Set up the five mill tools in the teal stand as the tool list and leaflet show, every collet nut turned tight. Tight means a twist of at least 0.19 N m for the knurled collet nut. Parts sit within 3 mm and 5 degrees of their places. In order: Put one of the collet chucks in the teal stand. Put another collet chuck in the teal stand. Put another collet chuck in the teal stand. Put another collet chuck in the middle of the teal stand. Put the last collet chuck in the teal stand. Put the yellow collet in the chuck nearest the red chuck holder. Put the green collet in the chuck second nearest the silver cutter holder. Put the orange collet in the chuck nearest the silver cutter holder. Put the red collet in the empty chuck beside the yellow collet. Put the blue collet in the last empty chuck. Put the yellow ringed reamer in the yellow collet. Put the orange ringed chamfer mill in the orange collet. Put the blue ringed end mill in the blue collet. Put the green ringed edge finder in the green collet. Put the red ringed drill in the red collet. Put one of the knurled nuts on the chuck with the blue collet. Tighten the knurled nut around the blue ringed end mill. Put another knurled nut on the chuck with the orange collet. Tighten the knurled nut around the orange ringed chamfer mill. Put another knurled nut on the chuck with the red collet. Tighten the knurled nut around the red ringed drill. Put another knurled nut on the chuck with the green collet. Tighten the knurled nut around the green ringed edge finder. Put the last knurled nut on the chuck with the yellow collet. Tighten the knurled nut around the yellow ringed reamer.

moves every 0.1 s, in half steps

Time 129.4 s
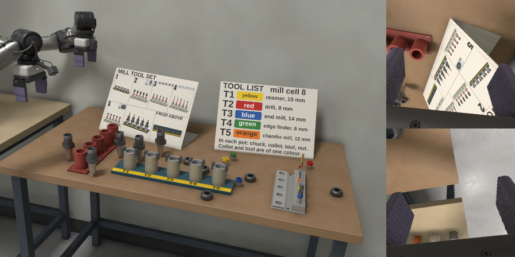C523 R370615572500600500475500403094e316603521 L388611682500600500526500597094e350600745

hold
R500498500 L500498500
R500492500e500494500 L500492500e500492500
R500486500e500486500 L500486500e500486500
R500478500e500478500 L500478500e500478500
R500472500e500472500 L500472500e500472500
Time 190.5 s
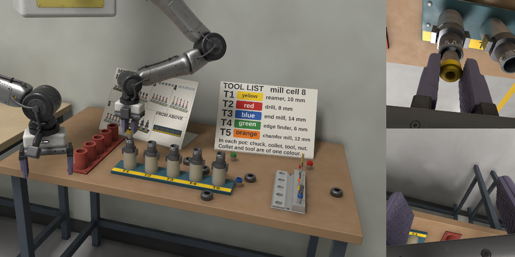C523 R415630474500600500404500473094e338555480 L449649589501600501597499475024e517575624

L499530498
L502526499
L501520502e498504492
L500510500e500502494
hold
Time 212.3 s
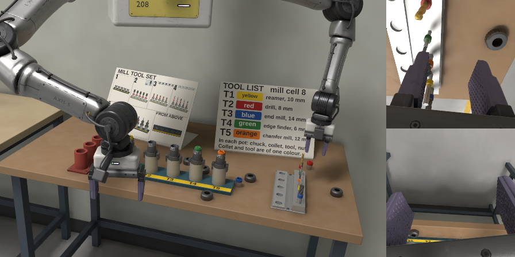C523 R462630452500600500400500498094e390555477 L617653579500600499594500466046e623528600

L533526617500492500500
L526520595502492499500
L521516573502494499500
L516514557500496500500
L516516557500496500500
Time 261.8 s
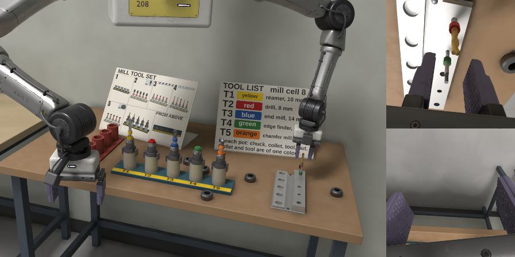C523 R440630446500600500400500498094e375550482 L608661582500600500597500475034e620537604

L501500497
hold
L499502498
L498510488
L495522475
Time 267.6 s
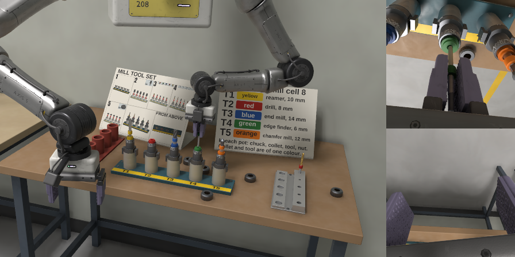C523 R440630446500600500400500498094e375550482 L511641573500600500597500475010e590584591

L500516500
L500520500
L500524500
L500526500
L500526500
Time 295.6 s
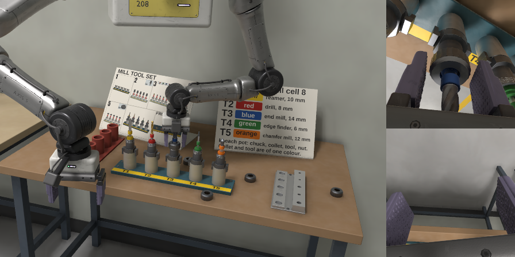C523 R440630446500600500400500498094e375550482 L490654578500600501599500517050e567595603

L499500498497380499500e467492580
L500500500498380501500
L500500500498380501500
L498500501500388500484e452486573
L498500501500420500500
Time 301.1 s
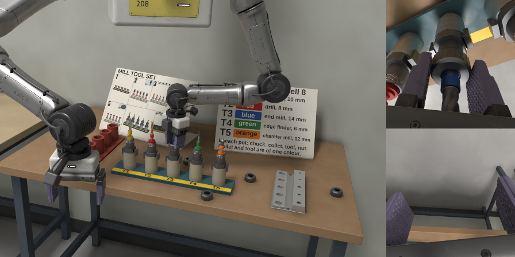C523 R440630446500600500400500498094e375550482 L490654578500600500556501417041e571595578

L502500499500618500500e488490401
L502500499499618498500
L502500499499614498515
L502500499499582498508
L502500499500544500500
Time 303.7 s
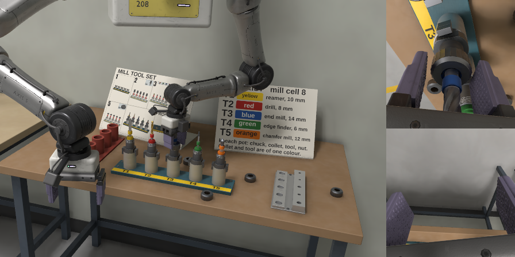C523 R440630446500600500400500498094e375550482 L490654578499600500560500580049e562594616

L500500500500386500485e452484573
L498500501500418500500
L499500498499462498500
L500500500500522500500
L500500500500572500500e537512452
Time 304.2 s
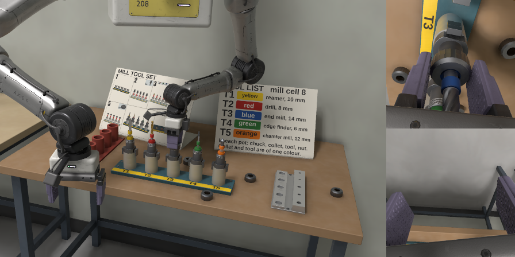C523 R440631446500600500400500498094e375550482 L490654578499600500530500595042e555592626

L502500499500602500500
L502500499500614500500e547514421
L500500500500620500500
L500500500500622500490e539510414
L500500500500622500500
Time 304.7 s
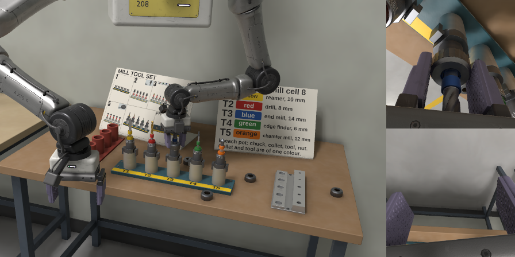C523 R440631446500600500400500498094e375550482 L490654578500600501597500523041e566595606

L500500500500622500500e528504411
L500500500500622500500
L500500500500620500500e517498408
L502500499500620500500
L502500499501620502500
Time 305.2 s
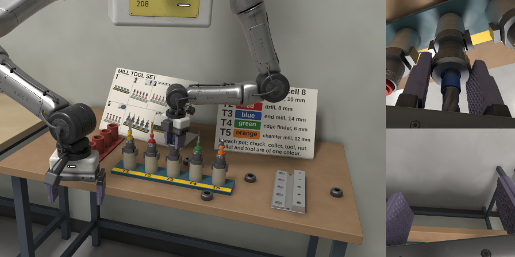C523 R440630446500600500400500498094e375550482 L490654578500600500565500424041e571595583

L502500499500620500500e499490404
L502500499500620500500
L502500499500620500500e482486398
L502500499500612500515
L502500499499580498509
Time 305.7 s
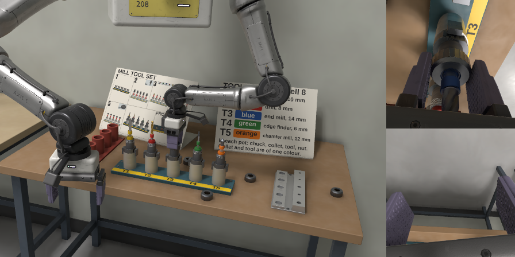C523 R440631446500600500400500498094e375550482 L490655578500600500467500405041e568592558

L502500499499538498500
L502500499500480500500
L502500499502430499500e517510555
L499500503502398499500
L498500501500384500500e516516594
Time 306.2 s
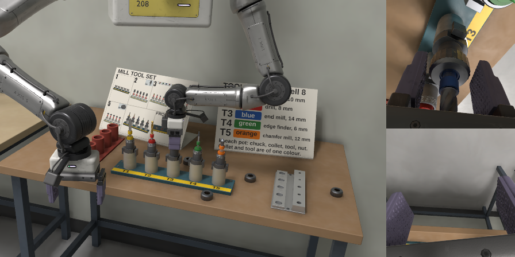C523 R440630446500600500400500498094e375550482 L490655578501600501500501400050e569593564

L500500500500380500500
L500500500499380498500e504510594
L498500501499380498500
L498500501498380501500
L501500502498380501500e491500590
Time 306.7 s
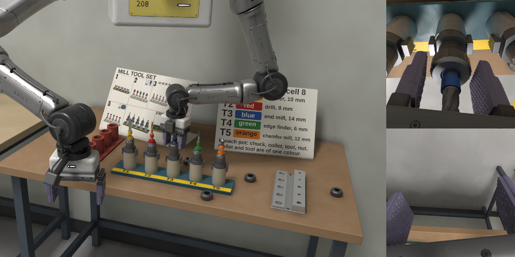C523 R440630446500600500400500498094e375550482 L490655578500600501593501464050e570596590

L500500500500380500500
L499500498500382500500
L498500501500382500500e471494583
L498498501499380498500
L499498498497380499500e462490579
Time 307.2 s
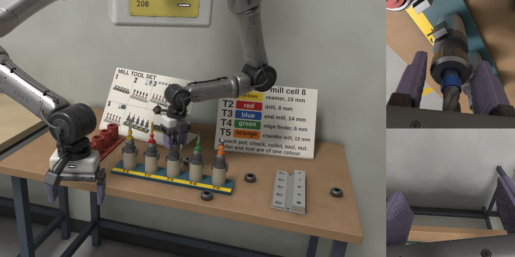C523 R440630446500600500400500498094e375550482 L490654578499600501575500566050e563594612

L498500501498382501500
L500500500500388500484
L500500500500420500500e462488551
L500500500499462498500
L501500497499520498500
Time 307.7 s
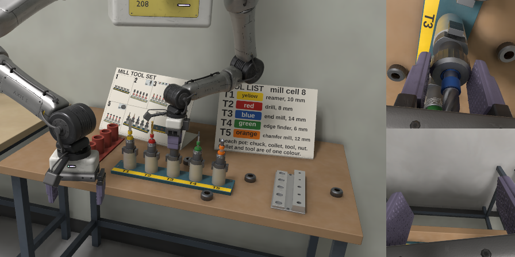C523 R440630446500600500400500498094e375550482 L490655578499600500516500599042e554592627

L500500500500568500500e534510454
L502500499498598501500
L502500499498612501500e546514423
L502500499500618500500
L501500497500618500500e537510415
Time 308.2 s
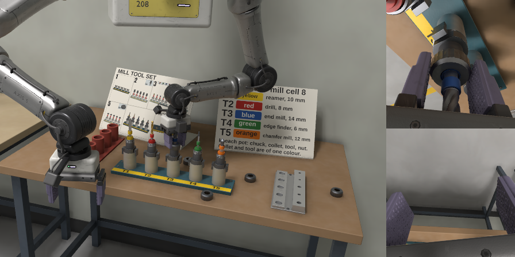C523 R440631446500600500400500498094e375550482 L490655578499600501589500546042e564595611

L502500499500616500500
L502500499498618501500e527504414
L502500499500618500500
L500500500500618500500
L500500500500618500500e511498409
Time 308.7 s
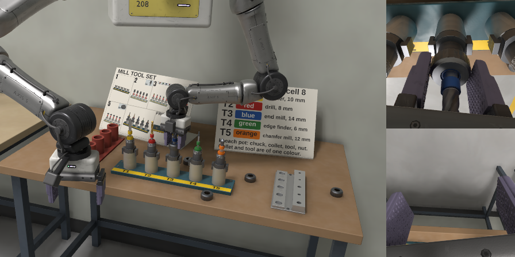C523 R440631446500600500400500498094e375550482 L490655578500600500584500445042e570596590

L502500499500618500500
L502500499500616500500e499492404
L502500499500610500500
L501500497500580500500
L499500498500544500500
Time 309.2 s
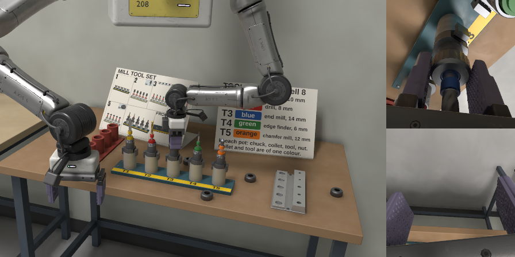C523 R440630446500600500400500498094e375550482 L490655578500600500512500401041e570594568

L499500498500520500500
hold
L499500498500502500490
hold
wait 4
L500500500500514500500
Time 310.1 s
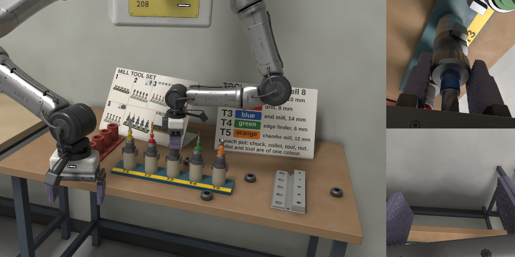C523 R440631446500600500400500498094e375550482 L490655578500600500506500400041e570594566

L500500500500526500500
L500500500500522500500
hold
hold
L502500499500518500500
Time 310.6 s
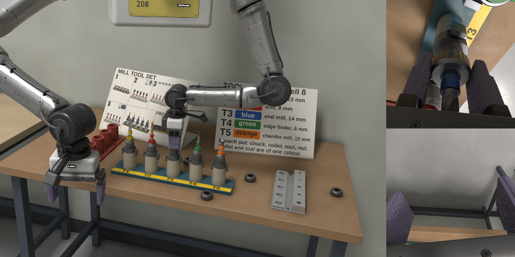C523 R440630446500600500400500498094e375550482 L490655578500600500495500400041e569593564

L502500499500530500500e491494468
L499500498500526500500
hold
hold
hold
hold
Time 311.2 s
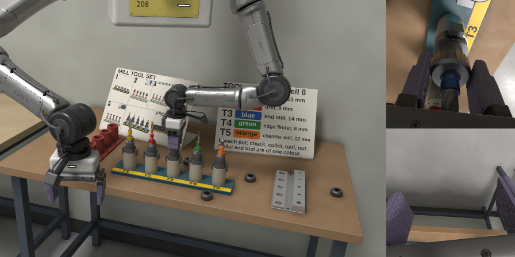C523 R440631446500600500400500498094e375550482 L490655578500600500481500402042e568592560

L500500500500516500500
L500500500500528500500
L500500500500524500500
hold
hold
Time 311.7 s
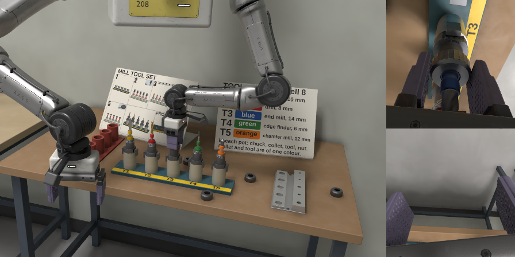C523 R440630446500600500400500498094e375550482 L490655578500600500469500405042e567592557

L500500500500518500500
L500500500500530500500
L500500500500524500500
hold
hold
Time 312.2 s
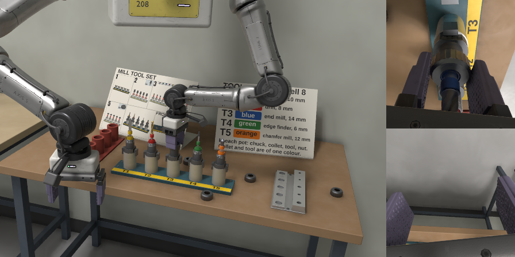C523 R440630446500600500400500498094e375550482 L490655578500600500456500410042e566591554

L500500500500500500514
L500500500500500500508
hold
hold
hold
hold
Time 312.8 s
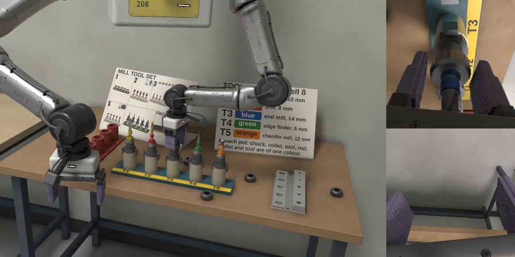C523 R440630446500600500400500498094e375550482 L490655578500600500456500410050e566591554

L500500500500494500500
L500498500500464500500
L500500500500428500500e516512557
L501500502500404500500
L500500500500392500500
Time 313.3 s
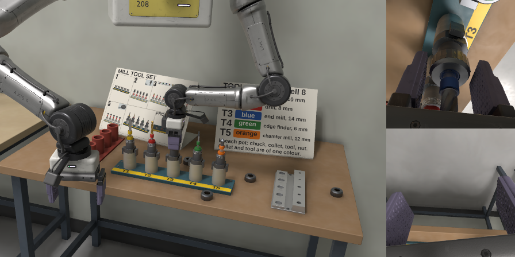C523 R440630446500600500400500498094e375550482 L490655578500600500489500401050e569593564

L500500500500388500500e511512590
L500500500500388500500
L500500500500388500500
L501500502500394500485e496504583
L499500503500424500500
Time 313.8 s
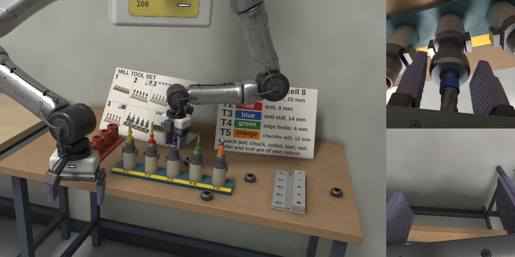C523 R440630446500600500400500498094e375550482 L490655578500600501578501438050e571595587

L499500498500464500500
L499500498500516500500
L501500497498560501500
L501500497498588501500e506498428
L502500499500600500500
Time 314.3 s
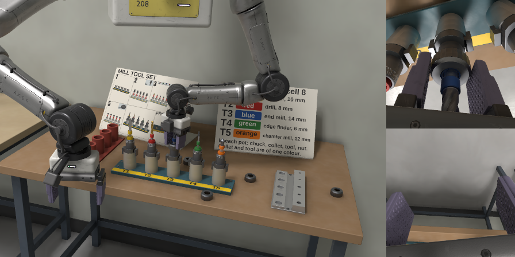C523 R440631446500600500400500498094e375550482 L490655578500600501577501437042e571595583

L502500499500606500490
L502500499500602500500e492490417
L502500499500574500500
L501500497499542498500
L502500499499518498500
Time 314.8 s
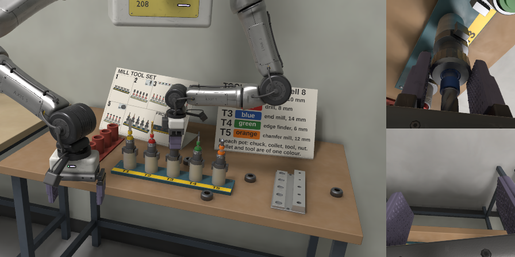C523 R440631446500600500400500498094e375550482 L490655578500600500510500400042e570594567

hold
hold
hold
hold
L499500498500516500500
L499500498500528500500
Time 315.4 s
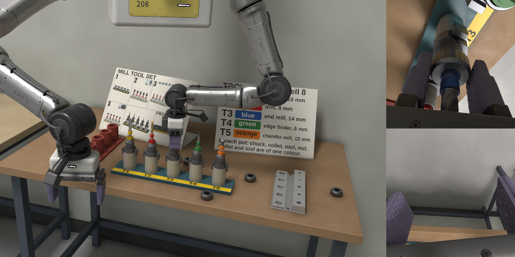C523 R440631446500600500400500498094e375550482 L490655578501600500500500400041e570594565

L500500500500522500500
L502500499
hold
hold
L502500499500518500500
L502500499500530500500
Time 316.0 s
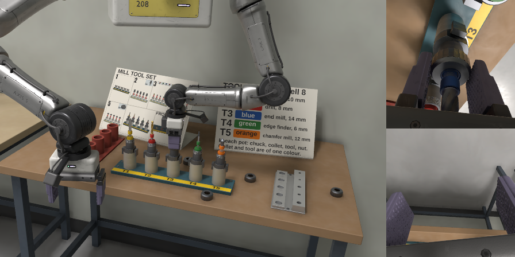C523 R440631446500600500400500498094e375550482 L490655578500600500492500400042e569593563

L502500499500526500500
hold
hold
L499500498500502500514
L499500498500502500508
hold
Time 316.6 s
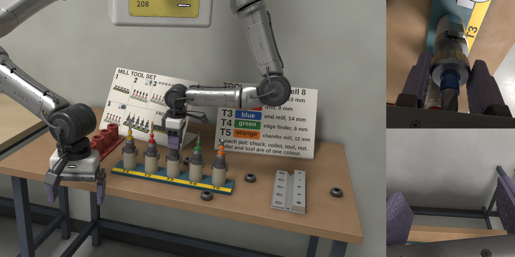C523 R440631446500600500400500498094e375550482 L491655578501600500482501402042e569593561

hold
hold
hold
hold
hold
L501476502e501496490
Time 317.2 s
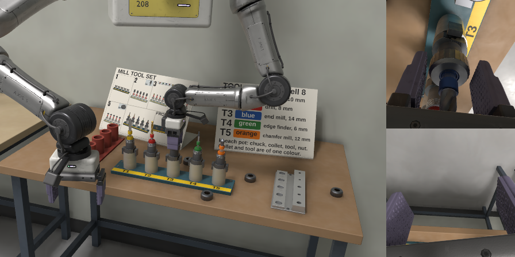C523 R440630446500600500400500498094e375550482 L490654578501600500481500402050e568593560

L503446501
L513416495500496500500
L533406489500488500500
L571432476500474500500
L606470461499462498500
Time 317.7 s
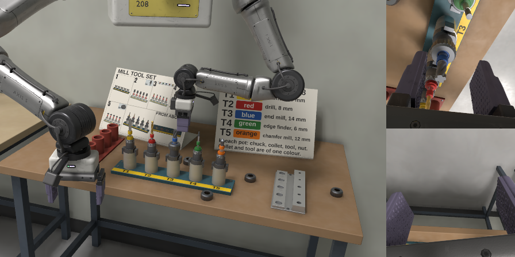C523 R440630446500600500400500498094e375550482 L500636575500600501493501400050e578588560

L626492455499456498500e627416534
L629496455500454500500e622406542
L627498456500452500500e612400552
L627498456500454500500e595400559
L626496455500454500500e581398558
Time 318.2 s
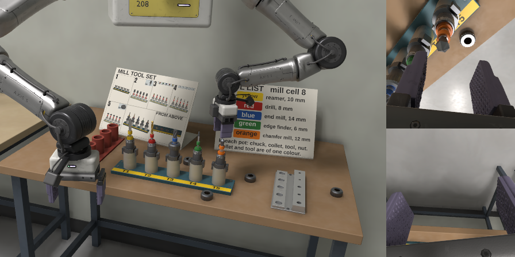C523 R440631446500600500400500498094e375550482 L534635563500600501534501406050e608564572

L626498459500452500500e566402560
L623498479500444500500e553406569
L615496504499438498514
L584496540499438498500
L550496564498444501500
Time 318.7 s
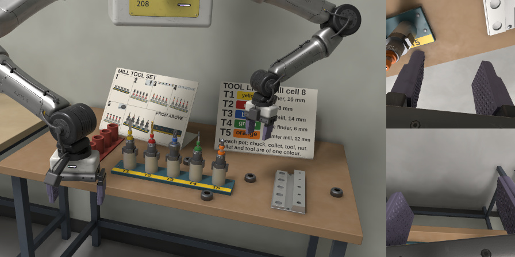C523 R440630446501600500400501498094e375550482 L560634562500600501573500432055e620541590

L522498559498460501500
L508500543500474500500
L502504545500476500500
L502514561500470500500
L503546574500464500500
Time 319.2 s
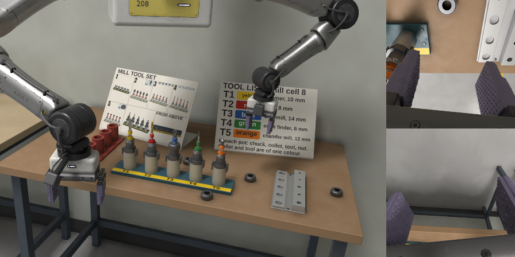C523 R440631446500600500400500498094e375550482 L563636579500600500592500461064e621536600

L503582571500464500500
L500610548500476500500e477570488
L501624522500488500500e469586474
L499628503e462590469
L498620501e459584472
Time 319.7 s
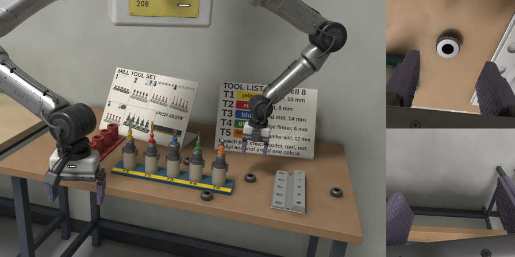C523 R440630446500600500400500498094e375550482 L564666587499600499597500475064e615553597

L500596500
L500566500
L502532499
L500510500
hold
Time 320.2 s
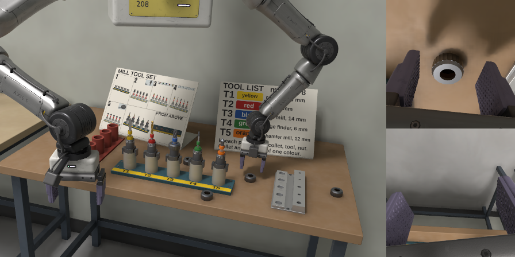C523 R440630446500600500400500498094e375550482 L563678587499600500597500475064e608564594

hold
L497506486
L493512472502500499500
L491520468
L493524476
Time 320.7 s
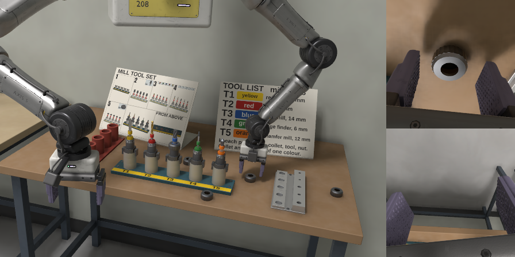C523 R440630446500600500400500498094e375550482 L562681582500600500597500475064e607566591

L498528488
L499526494
L500516500
hold
L502500499499500498500
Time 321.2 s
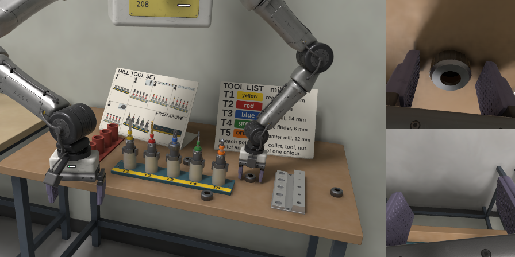C523 R440630446500600500400500498094e375550482 L562685581500600501597500475064e604570589

L500500500499500498468
hold
hold
hold
hold
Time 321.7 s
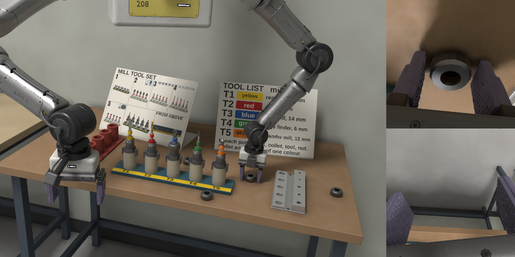C523 R440630446500600500400500498094e375550482 L562686581501600500597499475048e604570590

hold
hold
hold
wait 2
L500476500
L500448500
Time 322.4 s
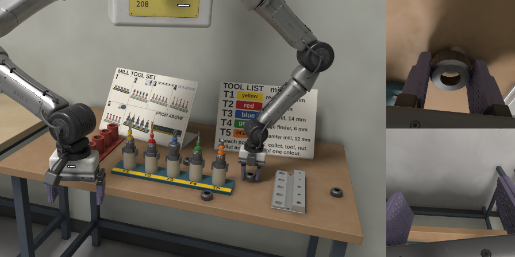C523 R440630446500600500400500498094e375550482 L562682581501600500597499475042e605569590

L503414498e542442509
L502390499e546428513
L500378500
L496376500500496500500
L482380492500478500500
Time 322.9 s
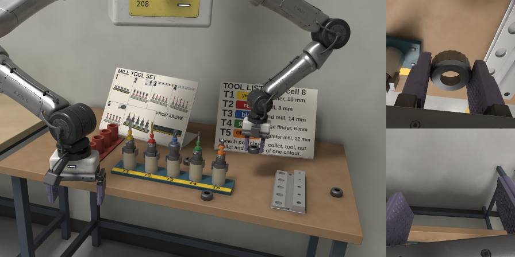C523 R440631446500600500400500498094e375550482 L562656581501600500597499476042e616551595

L466390485500456500500
L452418479500438500500
L442444475500426500500e494516494
L439464472500420500500e485538485
L440476472500422500500e480548484
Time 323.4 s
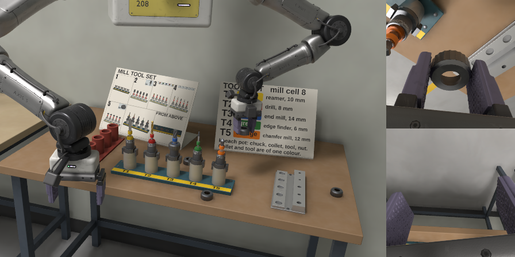C523 R440631446500600500400500498094e375550482 L548636575501600501593499538042e617549597

L441484476500422500500e474554487
L440486474498422501500
L440488474500422500500
L442490475500426500500
L457508481500444500500
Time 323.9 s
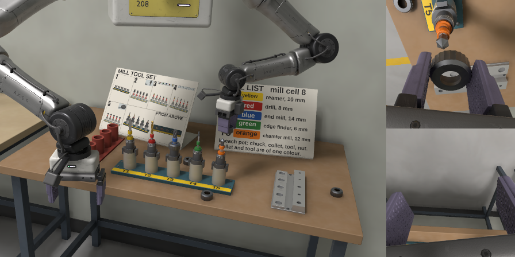C523 R440630446500600500400500498094e375550482 L533633568500600501548499588042e608564594

L475526489500466500500
L491524496500486500500
hold
hold
hold
L502516499e499502494
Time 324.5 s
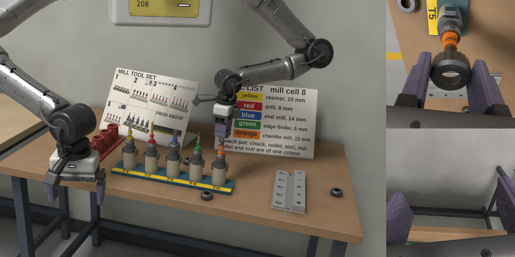C523 R440630446500600500400500498094e375550482 L531636567500600501539499592042e605568595

L502532499e496506493
L500534500
L501530502
L500526500
L500522500
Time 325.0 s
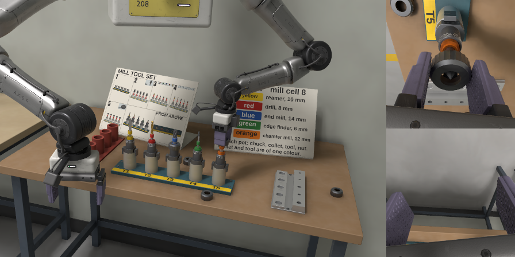C523 R440631446500600500400500498094e375550482 L531644567500600501539499592042e603570594

L500520500
L500520500
L500520500
L500518500
L500520500
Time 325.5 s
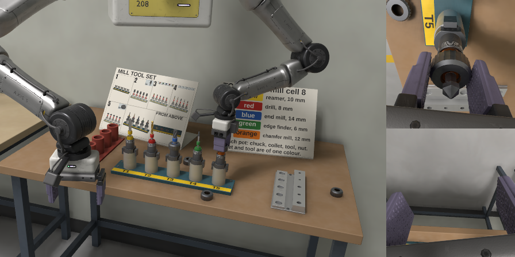C523 R440630446500600500400500498094e375550482 L531650568500600501540499592042e602572594

L499520498
L499520498
L500518500
L501512502
hold
